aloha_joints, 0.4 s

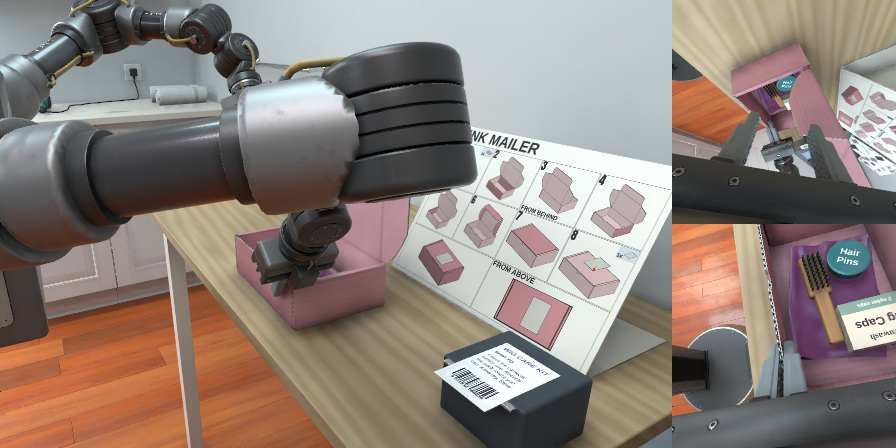R joints 106 39 -117 123 -31 6 -96, 450 -91 56, 1 62 -79, 100 -1 1, 3. L joints 124 42 -117 99 -43 40 40, 550 183 218, 2 -61 -79, 82 -45 36, 54. Torso joints 607. Base. Camera 150 -774 425, 48 81 -34, 86 -51 0
[2.169, 0.736, -2.036, 1.732, -0.759, 0.706, 0.696, 0.49, 1.846, 0.677, -2.045, 2.145, -0.543, 0.099, -1.673, 0.02, 0.607, 0.000, 0.000, 0.000]

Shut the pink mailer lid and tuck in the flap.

[2.006, 0.796, -1.955, 1.597, -0.671, 0.829, 0.841, 0.49, 1.848, 0.674, -2.045, 2.143, -0.547, 0.103, -1.671, 0.02, 0.607, 0.000, 0.000, 0.000]
